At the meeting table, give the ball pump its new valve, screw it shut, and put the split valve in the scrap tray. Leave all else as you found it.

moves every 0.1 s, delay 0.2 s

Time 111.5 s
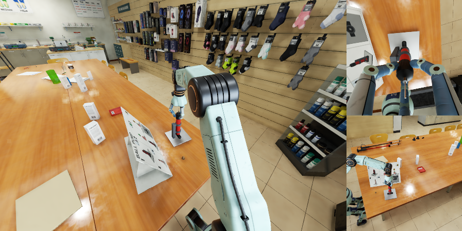C537 R506613399500600499599500488030t500478646i523509646m482511646e521535315

R503499501500521500500t500517493i476496490
R503499501500525499500m516488491
R503499501500523499500i475497490
R503499500500515500500t501517492i475499490m515486490
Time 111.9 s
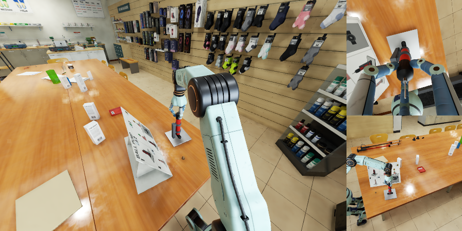C537 R506613399499600499595500469030t500478646i523508646m482512646e521535315

Ri475500490m515484490
hold
Rt501517492i474501490m514483490
Rt501513495i481497493m511487494
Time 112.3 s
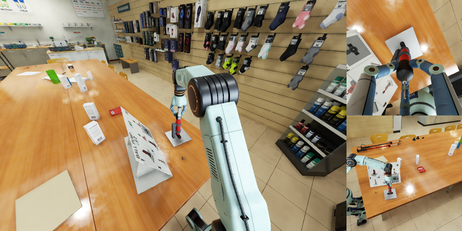C537 R506613399499600499588500453030t500478646i523507646m482513646e521535315

Rt500504498i493500498m504496498
Rt500499500i501501500m499501500
Rt500497500i503502500m497502500
R502499500501499499500t500496500i504504500m496503500
R501494499501495499500t500492499i506507500m492503500
R500487499500489500500t500492499i503507500
R500476499500479500500t500495500i501505501
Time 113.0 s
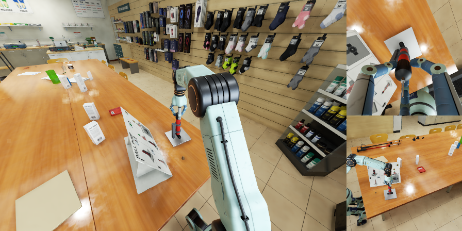C537 R506613399500600500589500454038t500473647i526509646m479515646e521535315

R501466499500470500500t500499500m498500500
R501460497500464500500i500502500
R501460492499460500500t500501500i500501500m499499500
R503470478499457500500i500501500
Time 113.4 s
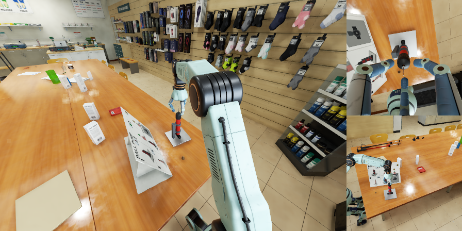C537 R507601399500600500599500488049t500467646i528515647m473517646e522533313

R506483464500454500500
R507500457500454500500
R507516457499454500500
R505531465499455500500
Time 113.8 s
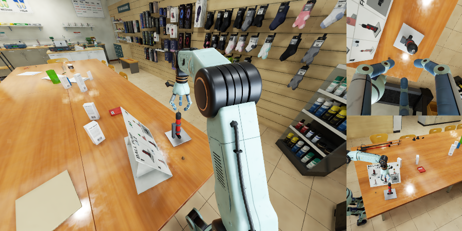C537 R508590387500600501586500551049t500468646i528516647m472516646e523527304

R504542472500455500500
R505545475500455499500
R505544474500455499500
R505541474499456500500
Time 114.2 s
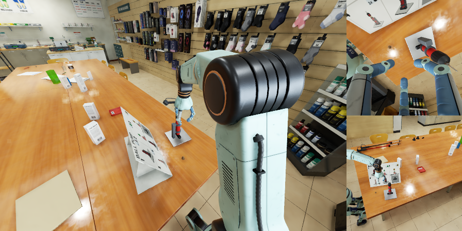C537 R510602374500600500543500590049t500468646i528516647m472516646e524520291

R505540474499456500500
R505542474500456500500
R505543475500457500500
R503542479500459500500
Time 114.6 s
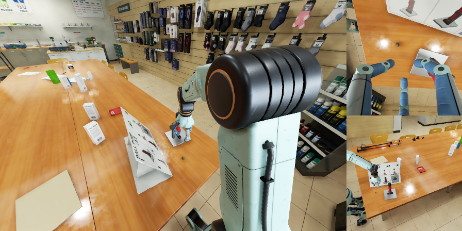C537 R513623361500600500470500595049t500468646i528516647m472516646e525518287

R500537485500464500500
R500526492500475500500
R500517497500485500500
R500508500500493500500
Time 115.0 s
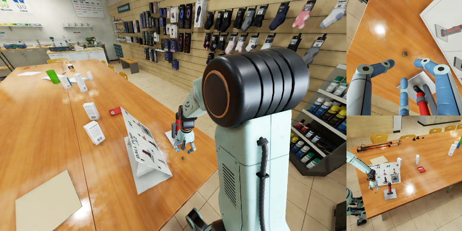C537 R514640353500600500423500564049t500468646i528516647m472516646e524519289

R500504500500496500500
hold
hold
hold
